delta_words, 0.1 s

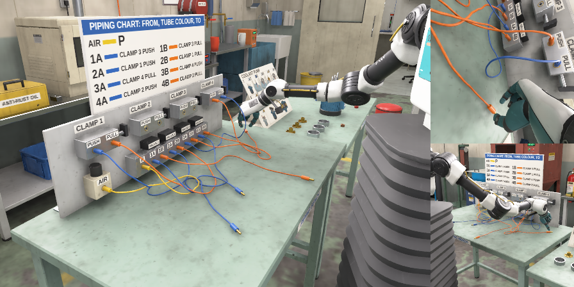R 141 490 1405, -9 88 46, -98 0 -20, 14, tips 15 27 124, 15 67 125, 6 44 74, -10 41 66, -21 39 60. Base. Camera 528, 0 38 92, 100 -1 0

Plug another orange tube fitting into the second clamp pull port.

R left 1 down 11 away 1 close 1t500500500i500500500m500500500r500499500l500500500 B500500500
